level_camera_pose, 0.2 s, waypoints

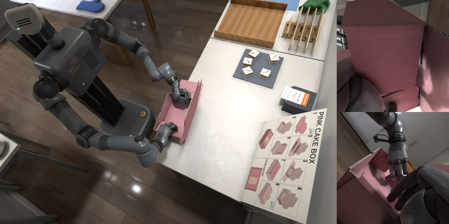R -142 896 320, 34 91 26, 25 -35 90, 34, tips 16 23 124, 26 75 124, 6 71 125, -15 69 121. L -30 920 518, 84 47 -28, 32 1 95, 0, tips 15 -35 108, 24 -49 109, 6 -45 63, -14 -43 57. Base. Camera 1768, -15 89 44, 99 17 0
R465724330534591526525465590034t500500500i500500500m500500500r500500500 L493730380584547472532501595000t500500500i500500500m500500500r500500500 B500500500

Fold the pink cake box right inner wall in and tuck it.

R466726331533593515529475592033t500500499i500500501m500499500 L493731379584547472532500595000t506478487i498520483m500500501
